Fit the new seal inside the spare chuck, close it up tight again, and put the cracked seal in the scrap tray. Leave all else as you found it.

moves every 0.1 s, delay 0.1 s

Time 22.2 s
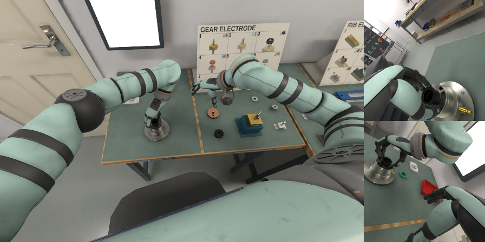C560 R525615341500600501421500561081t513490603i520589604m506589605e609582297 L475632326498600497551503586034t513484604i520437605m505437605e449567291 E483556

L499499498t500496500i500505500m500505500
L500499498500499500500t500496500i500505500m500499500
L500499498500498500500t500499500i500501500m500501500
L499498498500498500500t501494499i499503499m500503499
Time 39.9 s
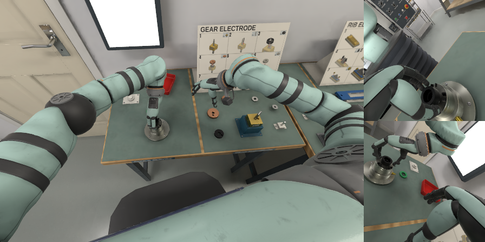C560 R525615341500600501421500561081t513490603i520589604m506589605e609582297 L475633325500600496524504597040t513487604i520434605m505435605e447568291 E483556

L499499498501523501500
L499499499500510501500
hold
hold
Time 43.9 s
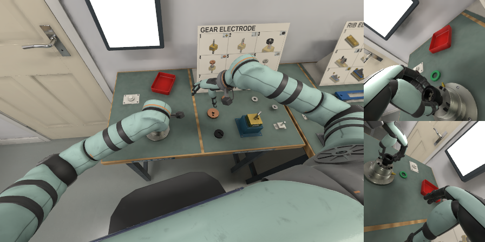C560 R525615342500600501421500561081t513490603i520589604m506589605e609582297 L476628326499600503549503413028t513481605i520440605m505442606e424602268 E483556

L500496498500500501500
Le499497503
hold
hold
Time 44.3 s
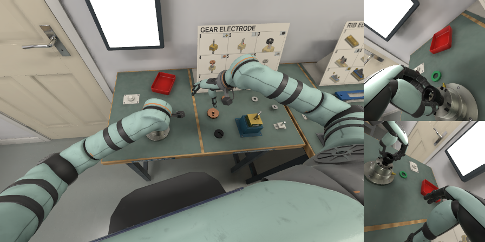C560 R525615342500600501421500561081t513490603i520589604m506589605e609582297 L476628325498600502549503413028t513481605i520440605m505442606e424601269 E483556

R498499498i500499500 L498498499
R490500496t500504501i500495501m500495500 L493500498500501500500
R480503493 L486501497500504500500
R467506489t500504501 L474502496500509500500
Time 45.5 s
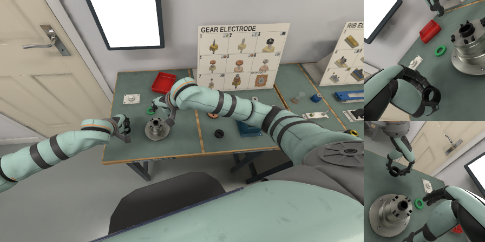C560 R483625328501600500421501561077t513494604i520584605m505584605e575599308 L444644320500600503500503400028t513481605i520440605m505442606e387587250 E483556

R483510494 L500512499
R493506496 L501504499
L501500499500500500500
hold
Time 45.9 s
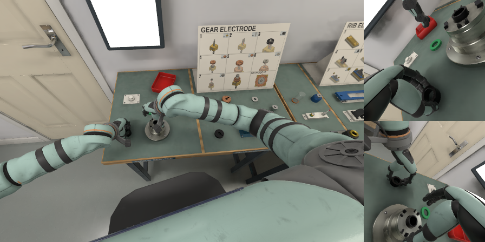C560 R476629326500600500421500561077t513494604i520584605m505584605e566602307 L443649320500600503499503400028t513481605i520440605m505442606e388589248 E483556

hold
L501499499
hold
R501498500 Lt500484496i498510498m501509496
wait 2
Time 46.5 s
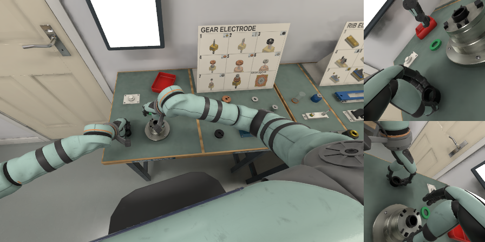C560 R476629326500600500421500561077t513494604i520584605m505584605e567602307 L444649320500600503499503400028t513481605i520440605m505442605e388589248 E483556

hold
R501506499t500504501i500499500m500498500 L501499499t500492498i499505499m500505498
R502513498t500513502i500494501m500494500 Lt501500500i500499500m499500500
R501516498t500505501i500498500m500498500 L501498499t500501500m500499500
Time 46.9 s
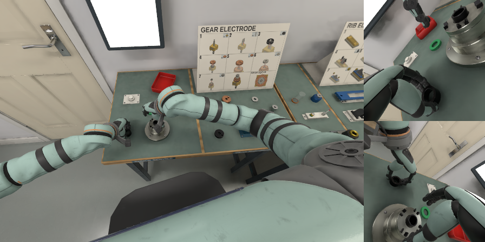C560 R476631326500600500421500561074t513496605i520583605m505583605e567603306 L444649320500600503499503400029t512482604i520440605m505441605e388590248 E483556

R501517498t500513501i500494501m500494500 L501497499t500501500i500498500m500498500
R501513499t500494499i500502499m500502500 L500493499t500502500i500498500m501498500
R500507499m500502500 L500488499t500502500i500497500m500497500
R500503499t500491498 L501483499t500508500i500492500m500492500
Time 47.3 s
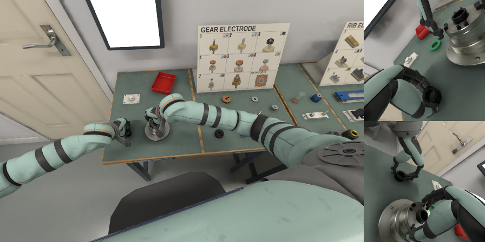C560 R476637326500600500421500561061t513505606i520579606m505579605e568605304 L444648320500600503499503400033t513484605i520438605m505439605e388589248 E483556

Rt500496499 L501478499t500508500m500491500
L501478499i500494500
L501482500e496489505
L501489500
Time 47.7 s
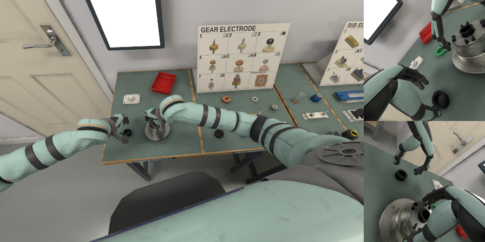C560 R476638326500600500421500561073t513496604i520582605m505582605e568605304 L444639320500600503499503400049t512492605i520430605m505430605e385584249 E483556

hold
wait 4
L501499500
hold
hold
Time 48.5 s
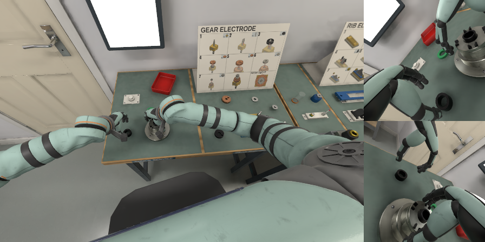C560 R476639326500600500421500561073t513496604i520582605m505582605e568605304 L444638320500600503499503400050t512492605i520429605m505430605e385584250 E483556

L501498499
hold
Rt500505500i500494500m500495500
hold
Ri500494500m500495500
Rt500504500i500494500m500495500
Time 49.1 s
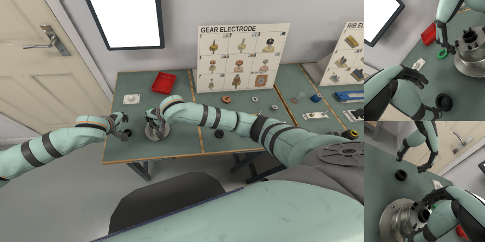C560 R476639326500600500421500561062t513501605i520576605m505577605e568605304 L444638320500600503499503400050t512492605i520429605m505430605e385584250 E483556

Rt500505500i500494500m500495500
Ri500494500m500495500
Rt500504500i500494500m500495500
Rt499500500i500499500m500495500
R501499499t500503500i500498500m500499500
Rt500510500i500495500m500497499
Rt501517499i499492500m500494499
Rt501518499i499491500m500492499
Ri499490500m500491499
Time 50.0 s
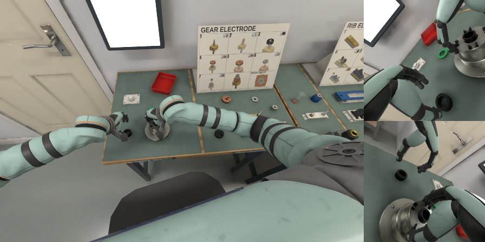C560 R476639326500600500421500561052t513506605i520571605m505571605e568605304 L444638320500600503499503400050t512492605i520429605m505430605e385584250 E483556

R500494499i499490499 Lt500505500i500495500m500494500
R500487499t501517498 Lt500506500i500494500m500493500
R500479499 Lt500506500
R501475499
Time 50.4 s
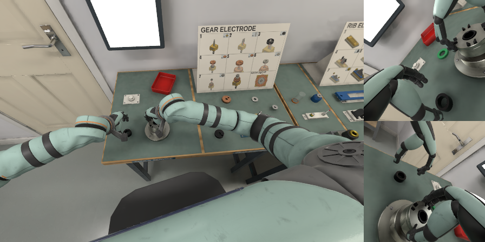C560 R476634326500600500421500561051t513506605i520570605m505571605e567604305 L444638320500600503499503400061t512497605i520424605m505424605e385584249 E483556

R505475501 Li500499500
R512478505
R522486512 L502495499
R533499518 L503489500
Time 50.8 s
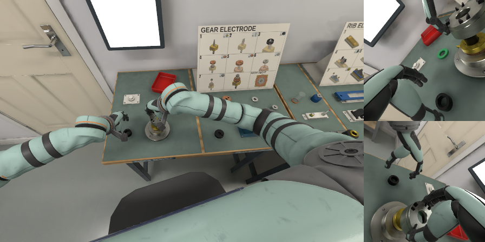C560 R480626328500600500420500561051t513506604i520570605m505571605e569601307 L444637320500600503499503400063t512499605i520423605m505423605e385584250 E483556

R541507521 L509483501500502500500
R545510521 L520478502500506500500
R541517518 L532479504499510500500
R531528514500500499500 L544486506498514500500
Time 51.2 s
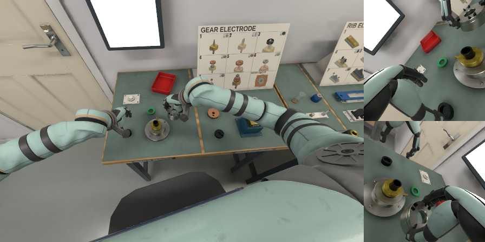C560 R499632338500600500420500561051t513506604i520570605m505571605e588597304 L452629322500600502490502400063t512499605i520423605m505423605e387581256 E483556

R521532510 L549491506498517500500
R511529505 L549494505499516500500
R504521500 L541498504499512500500
R500511499 L529502502500508500500e519501517
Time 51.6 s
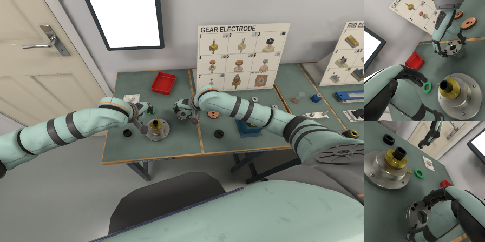C560 R505645341501600500420501561051t513506604i520570605m505571605e591600298 L472627324499600500468499405063t512499605i520423605m505423605e398582268 E483556

R499504499 L517502501500504500500
hold
R500498498 L500499499
hold
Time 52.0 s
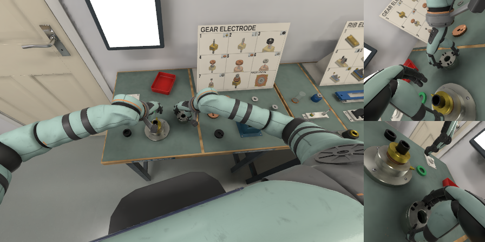C560 R505647341501600500420500561051t513506604i520570605m505571605e591600298 L477628325499600499465499406063t512499605i520423605m505423605e402582271 E483556

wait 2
R499498499
L499498498
R499498498
L499499499
L499499499
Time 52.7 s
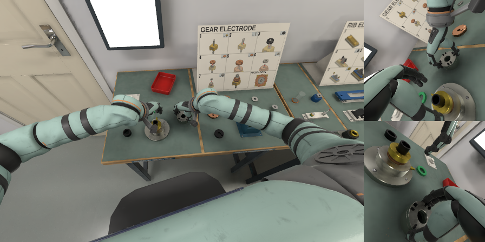C560 R505647341501600500421500561051t513506604i520570605m505570605e591600298 L477628325499600499465499406063t512499605i520423605m505423605e401582271 E483556

hold
Rt501514499i499493500m500494499 L499500499t500498500i500502500m500502500
R499498499t500505500i500498500m500498500 L499506499t500496500
Rt500499500i500501500m500501500 L498513499t500499500
R499497499t500499500i500501500 L499518499t500496500i500502500m500503500
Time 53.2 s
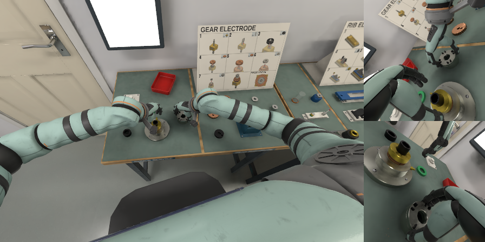C560 R505647341501600500421500561053t513505604i520570605m505571606e591600298 L476631325499600499465499406060t513497605i520425605m505424605e401583270 E483556

R499496499t500499500i500502500m500502500 L499520499t501500500i500500499m500501500
R500493499t500498500i500503500m500503500 L499515498t501500500i500499500
R500490499t500495500i500507500m500506500 L499509498t500501500i500499500m500499500
R500486499t500490500i500512500m500511500 L500503499
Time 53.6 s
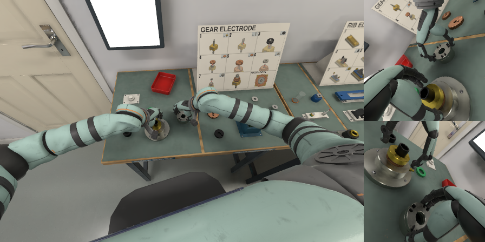C560 R505645341501600500421500561058t513503604i520573605m505573606e591600299 L476638325499600499465499406058t513496605i520425605m505426605e402587268 E483556

R500483499t500492500
R500482499t500496500
R499484499
R499491499
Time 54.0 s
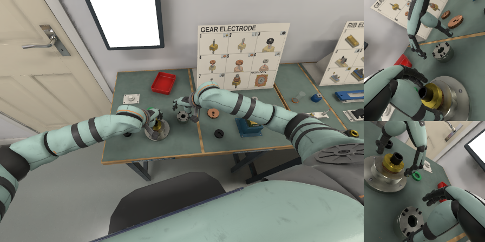C560 R504638341501600500421500561077t513494605i520584605m505583606e592597301 L476639325499600499465499406059t513496605i520425605m505425605e403588268 E483556

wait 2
Lt500498500i500503500m500503500
Lt500496500i500505500m500505500
Li500505500m500505500
Lt500496500i500505500m500505500
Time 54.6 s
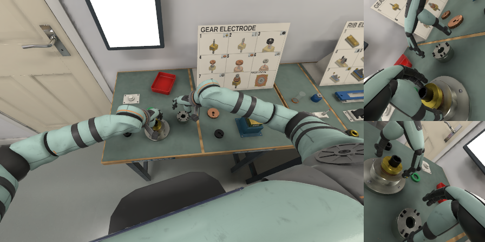C560 R504637341501600500421501561077t513494605i520584605m505584606e592597301 L476639325499600499465499406053t513494605i520428605m505428605e403588268 E483556

Lt500496500i500505500m500505500
Lt500496500i500505500m500505500
Lt500496500i500505500m500505500
Lt500496500i500505500m500505500
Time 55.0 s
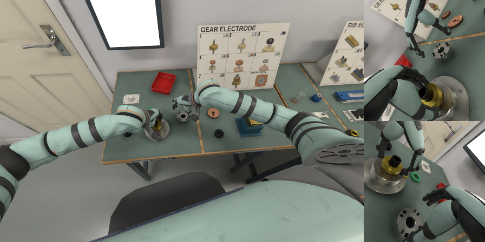C560 R504637341501600500421501561077t513494605i520584605m505584606e592597301 L476639325499600499465499406044t513490605i520433605m505433605e403588268 E483556

Lt500496500i499500500m500501500
Li500502500m500502500
R500498498 Lt500490499i499505500m500505499
Lt501484498i499508499m500508498
Lt501484497i499508498m500508497
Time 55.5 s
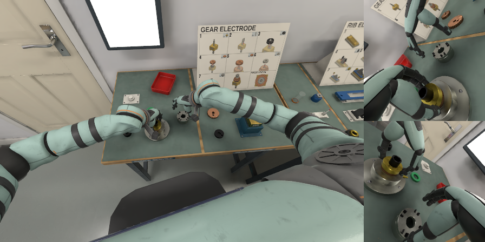C560 R504637341501600500421501561077t513494605i520584605m505584606e592597301 L476639325499600500465499406039t513487605i520435605m505436605e403588268 E483556

Lt501483497i499510498m500510497
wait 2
Rt500505500i500495500m500495500 L499490498
R500497499t500510500m500491500 L499481498
R499492499i500496500m500496500 L499475497
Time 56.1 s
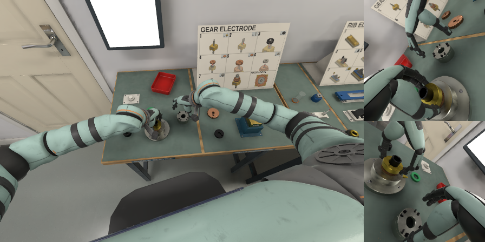C560 R504637341501600500421501561075t513495605i520583605m505583606e592597301 L476638325499600500465499406039t513487605i520435605m505436605e402587268 E483556

R497486497t500503500i500496500m500495500 L495474495
R489480493t500502500i500495500 L480483487
R479478487t500499500i500499500m501500500 L464493480
R465482481t500505500i500499500m500499500 L456499474
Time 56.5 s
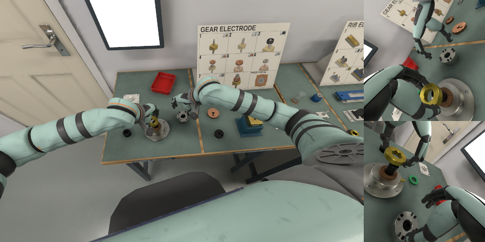C560 R501631339501600500421500561060t513503605i520576605m505575606e588595304 L470629321499600500465500406038t513487605i520435605m505436605e393582263 E483556

R455489477t500501500i500498500e460513509 L454502472
R454493476t500502500i500498500m500498500 L455503473
R459495478t500508500i500494500m500494499 L458503475e471482461
R470499483t500502500i500499500m500499500 L468502481e479483470
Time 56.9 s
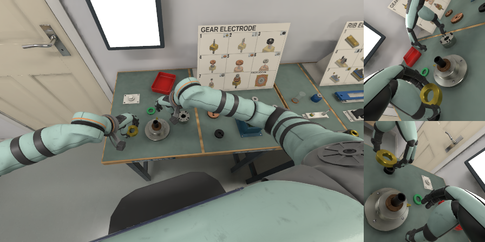C560 R483627330501600500421501561056t513505605i520574605m505574606e571600308 L451630310500600500465500406038t513487605i520435605m505436605e380576246 E483556

R482503489t500498500m500501500 L480501487e487488480
R492502494i500502500 L491499493
hold
hold
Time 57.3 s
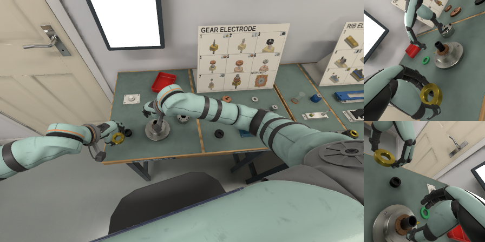C560 R476628326501600500420501561055t513506605i520573605m505574605e566602308 L443631305500600500465500406038t513487605i520435605m505436605e376573240 E483556

hold
hold
hold
L501499499
R502499500
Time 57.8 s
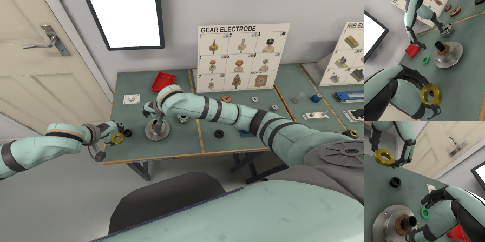C560 R476628326501600500420501561056t513505605i520574605m505574605e566602307 L443631305500600500465499406038t513487605i520435605m505436605e376573240 E483556

hold
hold
hold
R501508499t500499500
R501519499t500504500i500498500m500497500
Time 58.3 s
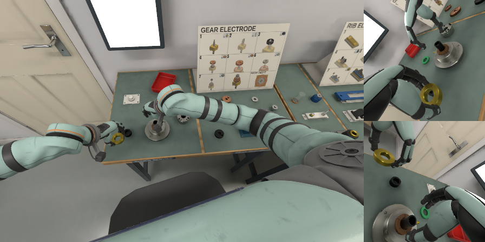C560 R476628326501600500421501561056t513505605i520574605m505574605e566602307 L443631305500600500465499406038t513487605i520435605m505436605e376573240 E483556

R501524500t500500499m500498500
R502525500t500502500i500499500
R502518500t500508500i500495500m500495500
R502510499t500501500i500500499m500499500
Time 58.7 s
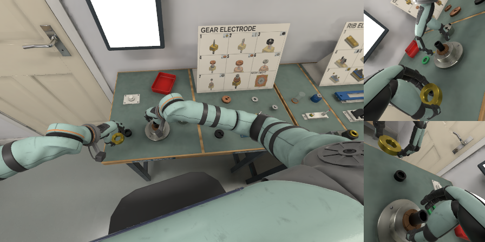C560 R476640326501600500420501561053t513506605i520572605m505572605e568605303 L443631305500600500465499406038t513487605i520435605m505436605e376573240 E483556

R502504498t500499500i500501500m500501500
R501500499 L501498499
hold
hold
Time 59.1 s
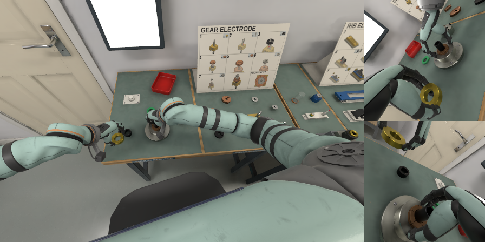C560 R477642326501600500421501561052t513507605i520572605m505572605e568606303 L443631305500600500465499406038t513487605i520435605m505436605e376573241 E483556

Rt500502500i500497500m500497500
Rt500504500i500495500m500495500
hold
Rt500504500i500495500m500495500
Rt500504500i500495500m500495500
Rt500504500i500495500m500495500
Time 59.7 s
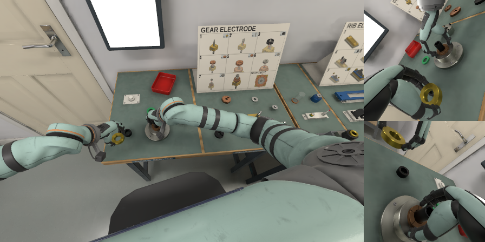C560 R477642326501600500420501561043t513511605i520567605m505566605e568606303 L443631305500600500465499406038t513487605i520435605m505436605e376573240 E483556

Rt500504500i500495500m500495500
Rt500499500i500497500m500495500
Rt500504499m500498499
Rt501511498i499496499m500496498
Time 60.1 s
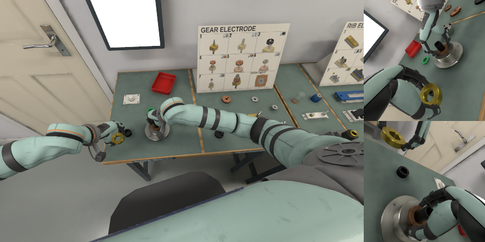C560 R477642326501600500421501561038t513512605i520563606m505563606e568606303 L443631305500600500465499406038t513487605i520435605m505436605e376573240 E483556

Rt501518497i499493499m500494498
Ri499492498m500493498
Rt501517497i499491498m500491498
Ri499490498
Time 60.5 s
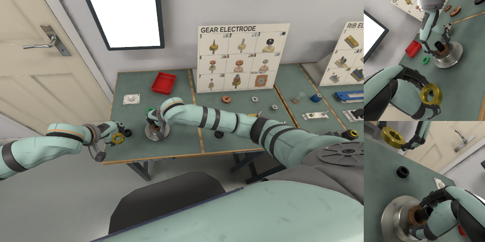C560 R477642326501600500420501561035t513515604i520563605m505562605e568606303 L443631305500600500465499406038t513487605i520435605m505436605e376573241 E483556

hold
hold
R501490499
R501481499
